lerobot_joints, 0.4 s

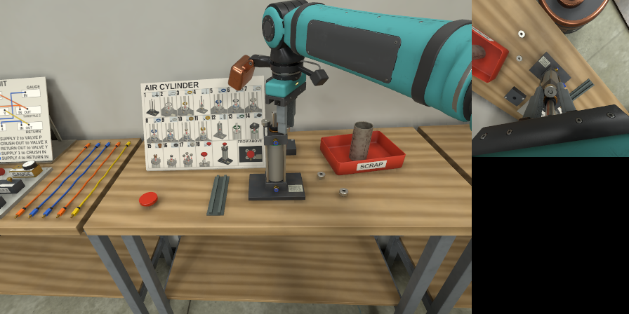R joints -14 -9 96 0 92 -30, 549 119 227, 0 0 -100, -69 72 0, 28. Base. Camera -18 317 539, 83 -10 -56, -17 -98 -9
{"j1.pos": -13.8, "j2.pos": -8.7, "j3.pos": 96.4, "j4.pos": -0.3, "j5.pos": 92.3, "j6.pos": -30.0, "grip.pos": 26, "forward.pos": 0.0, "left.pos": 0.0, "turn_left.pos": 0.0}

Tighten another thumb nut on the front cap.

{"j1.pos": -13.6, "j2.pos": -8.6, "j3.pos": 96.3, "j4.pos": -0.1, "j5.pos": 92.2, "j6.pos": -61.3, "grip.pos": 24, "forward.pos": 0.1, "left.pos": 0.0, "turn_left.pos": 0.0}
